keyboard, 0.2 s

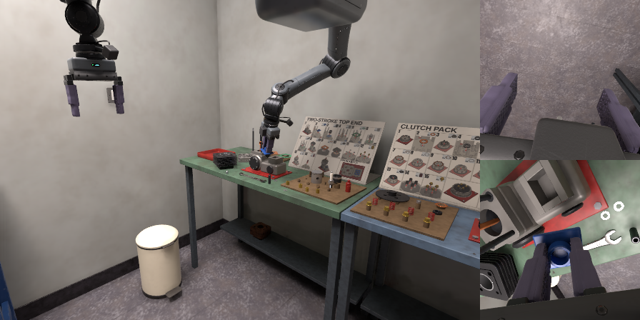R 126 256 1184, -8 94 34, 37 35 -86, 25. L -362 41 671, 0 100 0, 70 0 71, 94. Base. Camera 403, 0 25 97, 100 1 0

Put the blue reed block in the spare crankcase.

R> d19 r2 w16 k8 e15 j2 x25
